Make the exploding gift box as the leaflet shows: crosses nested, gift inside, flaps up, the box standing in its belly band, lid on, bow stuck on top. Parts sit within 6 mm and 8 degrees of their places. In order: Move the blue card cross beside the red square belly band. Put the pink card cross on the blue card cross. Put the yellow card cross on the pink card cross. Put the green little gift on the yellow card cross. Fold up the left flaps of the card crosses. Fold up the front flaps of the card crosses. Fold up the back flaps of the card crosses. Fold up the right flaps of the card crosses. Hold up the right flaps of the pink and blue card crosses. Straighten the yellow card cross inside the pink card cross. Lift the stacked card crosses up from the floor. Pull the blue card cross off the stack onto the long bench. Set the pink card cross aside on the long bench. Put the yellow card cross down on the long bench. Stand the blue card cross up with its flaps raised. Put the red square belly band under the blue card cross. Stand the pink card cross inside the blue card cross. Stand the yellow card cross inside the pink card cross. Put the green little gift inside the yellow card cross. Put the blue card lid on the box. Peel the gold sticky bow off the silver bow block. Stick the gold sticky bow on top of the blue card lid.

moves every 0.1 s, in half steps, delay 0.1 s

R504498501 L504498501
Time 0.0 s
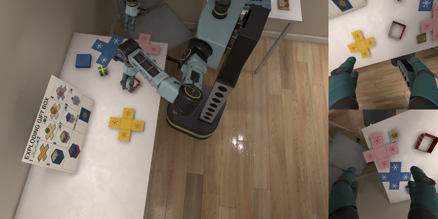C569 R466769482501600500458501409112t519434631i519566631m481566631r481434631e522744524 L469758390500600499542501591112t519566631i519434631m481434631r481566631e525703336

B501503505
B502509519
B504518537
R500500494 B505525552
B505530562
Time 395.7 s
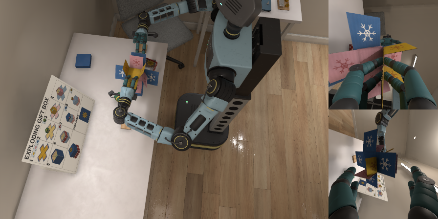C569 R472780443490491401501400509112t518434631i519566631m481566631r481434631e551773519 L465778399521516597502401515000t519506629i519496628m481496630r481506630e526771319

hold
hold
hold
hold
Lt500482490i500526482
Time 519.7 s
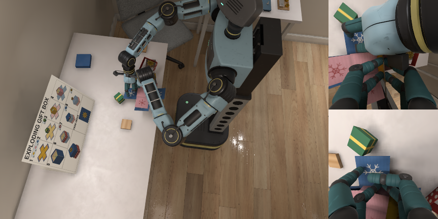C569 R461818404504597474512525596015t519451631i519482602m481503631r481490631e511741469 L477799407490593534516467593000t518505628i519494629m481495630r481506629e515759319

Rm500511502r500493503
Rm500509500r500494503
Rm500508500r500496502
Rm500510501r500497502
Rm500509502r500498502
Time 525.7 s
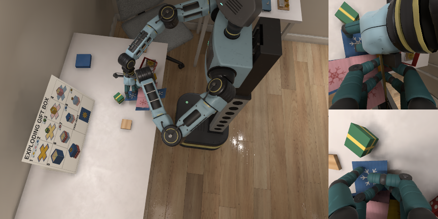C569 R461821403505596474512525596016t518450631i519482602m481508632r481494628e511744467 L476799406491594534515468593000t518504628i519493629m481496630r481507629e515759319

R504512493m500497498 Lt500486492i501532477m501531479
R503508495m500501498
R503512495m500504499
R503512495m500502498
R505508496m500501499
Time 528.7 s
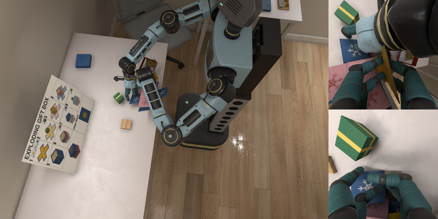C569 R461826401505596474512525596015t519451631i519482602m481510632r481499626e513747462 L477800406491594534515468593000t518505628i519493629m481497629r481508630e515759319

R504512498
hold
R504514498
hold
R504510498m500497500
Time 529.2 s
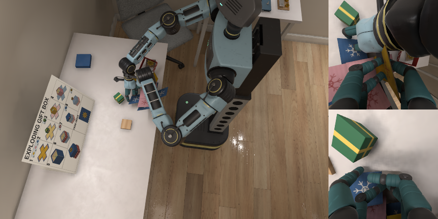C569 R461828401505596474512525596015t519451631i519482602m481511631r481500625e514748461 L476800406491594533515468594000t518505628i519494629m481497629r481508630e515759319

Rm500497499 Lt500484491i500531477m500527484
hold
Rm500497499
hold
Rm500497500
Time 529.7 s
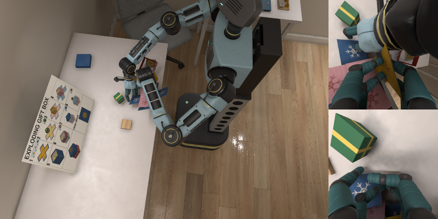C569 R461828401505596474512525596015t519451631i519482602m481510631r481499626e514748461 L477799406491594533515468594000t518505628i519494629m481497630r481508630e515759319

hold
Rm500497501
hold
Rm500498501
Rm500499500
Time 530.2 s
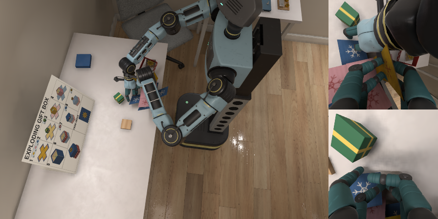C569 R461828401505596474512525596015t519451631i519482602m481509632r481498626e514748461 L477799406491594533515468594000t518505629i519494629m481497630r481508630e515759319

Lt500482488m500534474r500465475
Rm500501499
hold
Rm500501499 Lt500481488i500530478m500531476r500463472
hold
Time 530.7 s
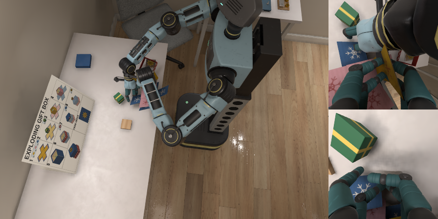C569 R461828401505596474512525596015t519451631i519482602m481510631r481498626e514748461 L476799406491594534515468593000t519505628i519494628m481499629r481510631e515759319

hold
Rm500500501
Rm500500503
Rm500497502 Lm500530478
Rm500496502
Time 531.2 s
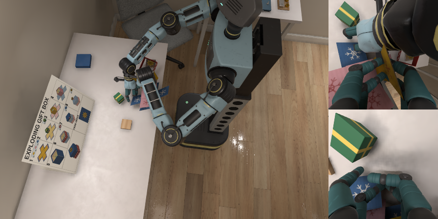C569 R461828401505596474512525596015t519451631i519482602m481509631r481497627e514748461 L477799406491594533516468594000t519505628i519494628m481499628r481510631e515759319

Rm500497501
Rm500499500
Rm500501500
Rm500503499
Rm500504499 Li500529479m500528480r500462471
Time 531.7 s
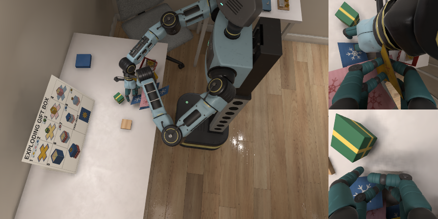C569 R461828401505596474512525596015t519451631i519482602m481508631r481497627e514748461 L477799406491594533516468594000t519505628i519495628m481500628r481510631e515759319

Rm500505499
Rm500505499
Rm500504501
Rm500503503
Rm500497502
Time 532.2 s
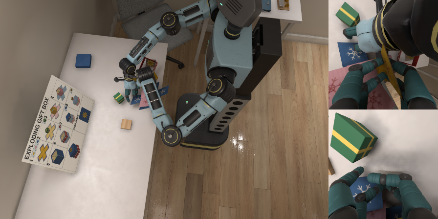C569 R461828400505596474512525596015t519451631i519482602m481511629r481498626e514749461 L476799406491594533516468594000t519505628i519495628m481500628r481510631e515759319

Rm500494501
Rm500493501 Li500529480m500527481r500461470
Rm500493501
Rm500495501
Rm500498501
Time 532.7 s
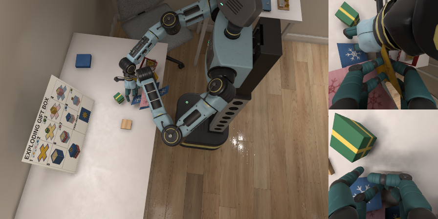C569 R461828401505597474512525596015t519451631i519482602m481506631r481495628e514748461 L477799406491594533516468594000t519506628i519495628m481500628r481510631e515759319

Rm500502500
Rm500505499 Lm501526482r500461469
Rm500507499
Rm500507499
R502500501500500500500m500509500
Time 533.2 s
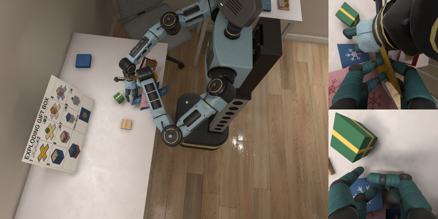C569 R461828400505596474512525596015t519451631i519482602m481508630r481496627e514749461 L476799406491594533515468594000t519505628i519495628m481500628r481510631e515759319

R499496504m500508502 Li501529480m501525484r501461468
R497492505501500503500m500506504
R493486507m500499502
R492480509m500493501
R488474511501502503500m500493501
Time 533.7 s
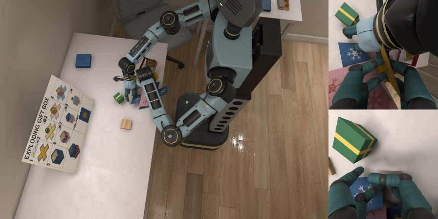C569 R460827401505597474512525596015t519451631i519482602m481513631r481495628e514748461 L476799406491594534516468593000t519506628i519495628m481500628r481510631e515759319

R488472511m500497500 Li501528481m501524484r501460467
R492476509
R497484508502500501500m500501499
hold
Rm500501500
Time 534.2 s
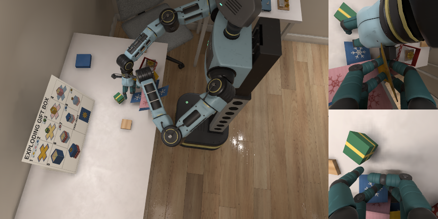C569 R458823403503597475512524596015t519451631i519482602m481508631r481492630e512746463 L476799406491593534516467593000t519506628i519495628m481500628r481509631e515759319

hold
hold
hold
hold
R500494507499500502500 L502498501t499480487i501528481m501524485r501461466
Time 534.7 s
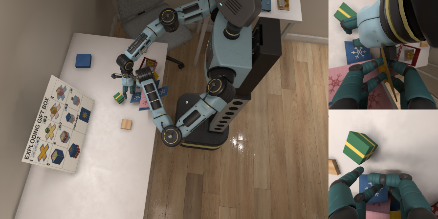C569 R458823403503597475512524596015t519451631i519482602m481509631r481492630e512745463 L476799406491593535516467593000t519506628i519495628m481500628r481509631e515759319

R497490512496500502500 L501496503
R493480522492500505500 L497496508
R489474528491500503500 L492496512i501528481m501525484r501460465
R487470534490500505500 L490496515
R487470534490500505500 L487496516i501528481m501525484r501461466
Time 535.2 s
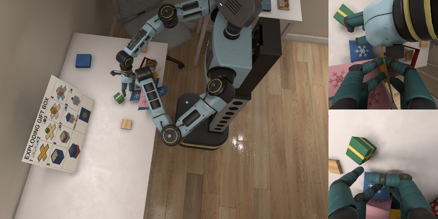C569 R456820406501596472512528595015t519451631i519482602m481509631r481492630e511744468 L475799407491593535516467593000t519505628i519495628m481499629r481509631e515759320

R487470534490500505500 L488496514i501528481m501526483r501461466
R487470534491500503500 L488496514i501528481m501525483r501461465
R485470533491500503500 L488496514i501528481m501526483r501461465
R485470533490500505500 L487498516i501528481m501525483r501461465
R485470533490500505500 L487498516i501528481m501525483r501461465
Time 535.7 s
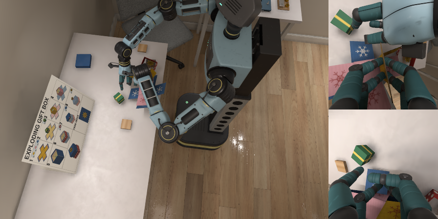C569 R453814412498594465511535593015t519451631i519482602m481509631r481492630e511742478 L472798410491593534516467593000t519505628i519495628m481499629r481508631e513760323

R485470533490500505500 L487500516i501528481m501525483r501461465
R489472531491500503500 L488500514i501528481m501525483r501461465
R491476528491500503500e501490527 L490500512i501528481m501525483r501461465
R496482521 L493500507i501528481m501525483r501461465
R495486516 L495500504i501528481m501525483r501461465
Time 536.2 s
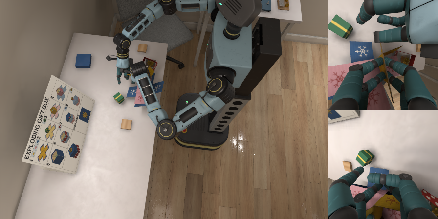C569 R450808418495591459510542590015t519451631i519482602m481509631r481492630e511740486 L470798413491593534516467593000t519505628i519495628m481499629r481508631e510760326

R499492509497500501500 L498500503i501528481m502525484r501461465
Li501528481m502525484r501461465
Li501528481m502525484r501461465
Li501528481m502525483r501461464
Li501528481m502526483r501461464
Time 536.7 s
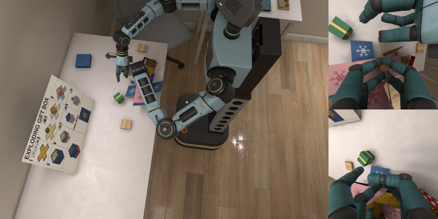C569 R449807420495590457509543590015t519451631i519482602m481509631r481492630e511739489 L469798413491593534516467593000t519505628i519495628m481499629r481508630e510760327

Li502528481m502526483r501461465
Li502528482m502526484r501461465
Li502528482m502526484r501461465
Li502528481m502526483r501461464
Li502528481m502526483r501461465
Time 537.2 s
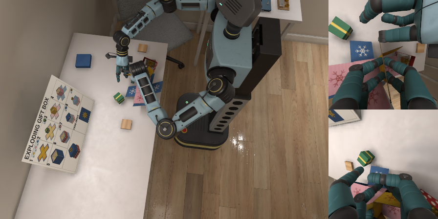C569 R449807420495590457509543590015t519451631i519482602m481509631r481492630e511739488 L469798413491593534516467593000t519505628i519495629m481499629r481508630e510760327

Li502528481m502526483r501461465
Li502528481m502526483r501461464
Li502528481m502526483r501461464
Lt499481487i502528481m502526483r501461464
Li502528481m502526483r501461464
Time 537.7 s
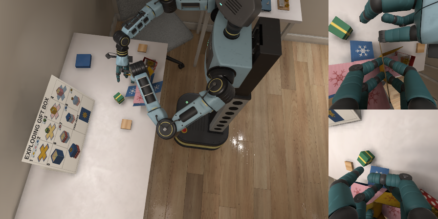C569 R449807420495590457509543590015t519451631i519482602m481509631r481492630e511739488 L469798413491593534516467593000t519505628i519495628m481498629r481508630e510760327

Li502528481m502526483r501461464
Lt499481488i502527481m502526483r501461464
Li502527481m502526483r501461464
Li502527481m502526483r501461464
Li502527481m502526483r501461464
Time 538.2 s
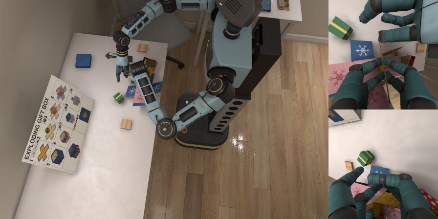C569 R449807420495590457509543590015t519451631i519482602m481509631r481492630e511739488 L469798413491593534516467593000t518506628i519495628m481498629r481508630e510760327

Li502527481m502526483r501461464
Li502527482m502526483r501461464
Li502527482m502526483r501461464
Li502527482m502526483r501461464
Li502527482m502526483r501461464
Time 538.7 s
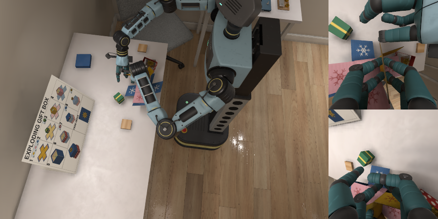C569 R449807420495590457509543590015t519451631i519482602m481509631r481492630e511739488 L469798413491593534516467593000t518506628i519495628m481498629r481508630e510760327

Li502527482m502526483r501461464
Li502527482m502526483r501461464
Li502527482m502526483r501461464
Li502527482m502526483r501461464
Li502527482m502526483r501461464
